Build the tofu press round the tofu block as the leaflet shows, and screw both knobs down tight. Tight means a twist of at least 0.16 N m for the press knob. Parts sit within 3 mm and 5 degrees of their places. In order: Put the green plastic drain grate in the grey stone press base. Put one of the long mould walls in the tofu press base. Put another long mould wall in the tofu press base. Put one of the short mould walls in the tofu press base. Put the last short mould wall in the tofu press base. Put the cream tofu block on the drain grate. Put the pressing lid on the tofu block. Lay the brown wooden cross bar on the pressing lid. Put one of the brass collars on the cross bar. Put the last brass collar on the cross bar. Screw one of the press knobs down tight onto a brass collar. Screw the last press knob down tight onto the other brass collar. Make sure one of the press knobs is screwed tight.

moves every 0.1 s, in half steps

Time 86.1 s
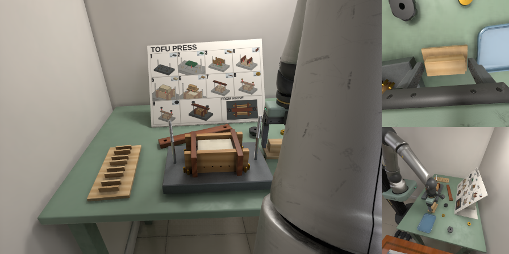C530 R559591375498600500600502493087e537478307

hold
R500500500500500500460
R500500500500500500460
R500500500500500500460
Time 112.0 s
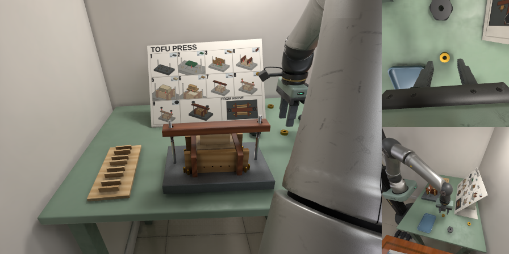C530 R571588402500600498498502600046e550492322

R500536498
R500528498
R500518500
R500512500
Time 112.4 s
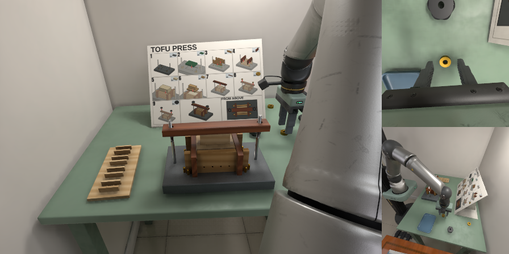C530 R571593402500600498498502600046e551493323

R500508502
hold
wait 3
R500502500
R500504498
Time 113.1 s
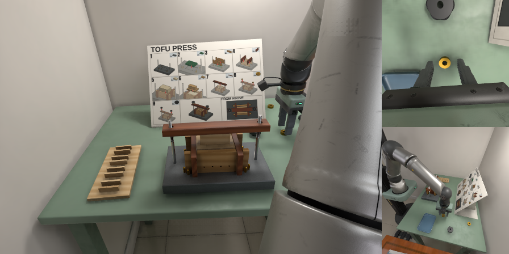C530 R571594402500600499498501600046e551494324

R500506498
R500506498
R500506500
R500506500
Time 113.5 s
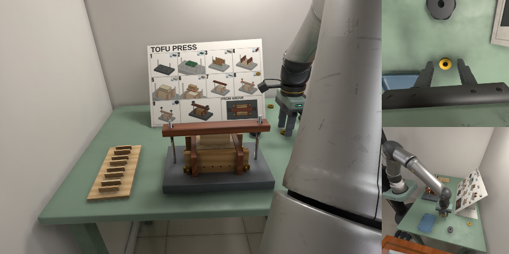C530 R571595402500600499498501600046e552494324

R498506500
R498506500
R500506500
R500506500
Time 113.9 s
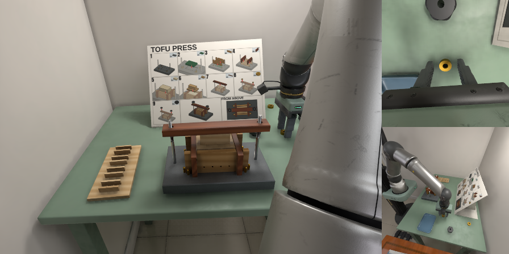C530 R571597402500600498498502600046e552495325

R500504500
R500504500
R500504500
R500504500
R500500500
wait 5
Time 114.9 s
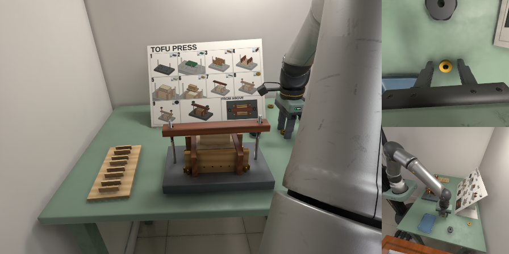C530 R571597402500600499498501600046e552495325

R500500500500500500460
R500500500500500500460
R500500500500500500463
hold
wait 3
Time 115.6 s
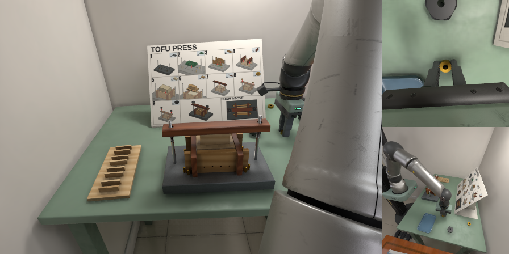C530 R571597402500600499498501600021e552495325

R500496500
R500492500
R502486500
R502482500
